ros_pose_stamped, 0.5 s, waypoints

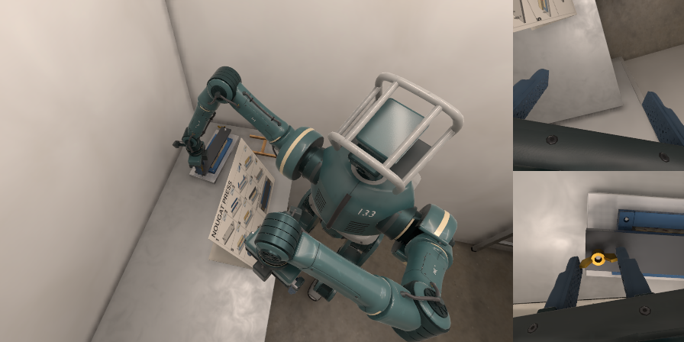R 216 -587 88, 0 0 -100, -78 -63 0, 41. L 415 -27 455, 0 0 -100, 0 100 0, 110. Base. Camera 549 47 1073, -41 -37 -83, -67 74 0
right_pose: {position: {x: 0.2164, y: -0.5868, z: 0.0881}, orientation: {x: -0.901, y: 0.433, z: 0.000, w: 0.001}}
right_gripper: {position: 0.0409}
left_pose: {position: {x: 0.4153, y: -0.0271, z: 0.4549}, orientation: {x: 0.000, y: 1.000, z: 0.000, w: 0.000}}
left_gripper: {position: 0.1100}
base: {forward: 0.0000, left: 0.0000, turn_left: 0.000}

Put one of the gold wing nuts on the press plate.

right_pose: {position: {x: 0.2165, y: -0.5892, z: 0.0876}, orientation: {x: -0.830, y: 0.558, z: -0.002, w: -0.001}}
right_gripper: {position: 0.0348}
left_pose: {position: {x: 0.4153, y: -0.0278, z: 0.4549}, orientation: {x: 0.000, y: 1.000, z: 0.000, w: 0.000}}
base: {forward: 0.0001, left: -0.0004, turn_left: 0.000}
